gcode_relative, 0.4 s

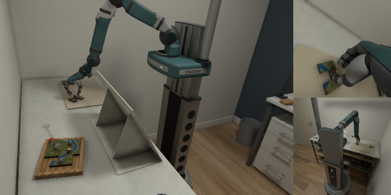R 553 -201 49, 0 0 -100, 92 -40 0, 29, tips 15 25 124, 22 69 125, 4 69 125. Base. Camera 758 982 584, -47 -78 -42, -87 48 10

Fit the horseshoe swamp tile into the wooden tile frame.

G91 G1 X-0.7 Y-3.5 Z-13.9 A0.0 B0.0 C-0.5 S29.0
